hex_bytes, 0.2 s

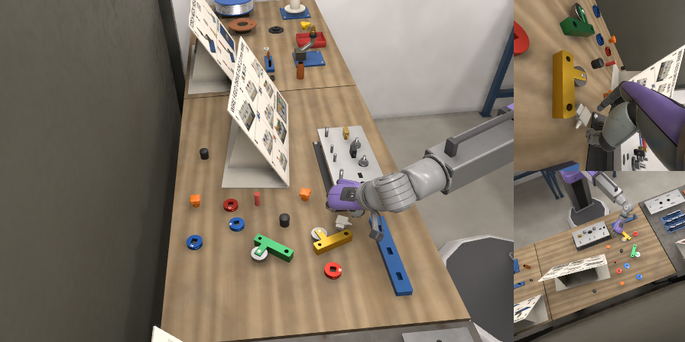R 182 799 730, 18 88 44, -92 0 39, 20, tips 15 20 122, 15 75 123, 6 36 87, -9 31 78, -18 32 71. Base. Camera 834, -3 67 75, 100 5 0

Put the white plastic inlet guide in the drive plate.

81D7F7827800800800C86800800800800800800800800800800800800800800800800800800
